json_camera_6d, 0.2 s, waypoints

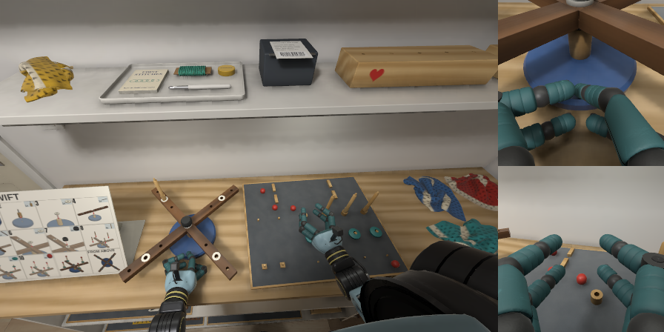R 203 154 685, -31 -68 66, 95 -22 22, 36, tips 19 -26 131, 19 26 131, -19 26 131, -19 -26 131. L -199 294 678, -6 -38 92, 100 -4 5, 0, tips 1 -1 132, 19 -13 105, -19 -13 106, -19 13 105. Base. Head -24 46. Camera 724, 0 -70 -72
{"right": {"position": [0.203, 0.154, 0.685], "rotation": [0.002, -0.697, -0.717, 0.951, -0.220, 0.216], "gripper": 0.036, "thumb": [0.019, -0.026, 0.131], "index": [0.019, 0.026, 0.131], "middle": [-0.019, 0.026, 0.131], "ring": [-0.019, -0.026, 0.131]}, "left": {"position": [-0.199, 0.294, 0.678], "rotation": [-0.022, -0.924, -0.381, 0.998, -0.042, 0.046], "gripper": 0.000, "thumb": [0.001, -0.001, 0.132], "index": [0.019, -0.013, 0.105], "middle": [-0.019, -0.013, 0.106], "ring": [-0.019, 0.013, 0.105]}, "base": [0.000, 0.000, 0.000], "head": [-0.420, 0.799]}

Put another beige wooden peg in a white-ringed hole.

{"right": {"position": [0.268, 0.163, 0.695], "rotation": [0.002, -0.697, -0.717, 0.973, -0.165, 0.164], "gripper": 0.037, "thumb": [0.019, -0.026, 0.131], "index": [0.019, 0.027, 0.131], "middle": [-0.019, 0.026, 0.131], "ring": [-0.019, -0.026, 0.131]}, "left": {"position": [-0.199, 0.298, 0.680], "rotation": [-0.024, -0.928, -0.371, 0.998, -0.044, 0.046], "gripper": 0.000, "thumb": [-0.001, 0.001, 0.131], "index": [0.019, -0.013, 0.105], "middle": [-0.019, -0.013, 0.106], "ring": [-0.019, 0.013, 0.106]}, "base": [0.000, 0.000, 0.000], "head": [-0.419, 0.799]}
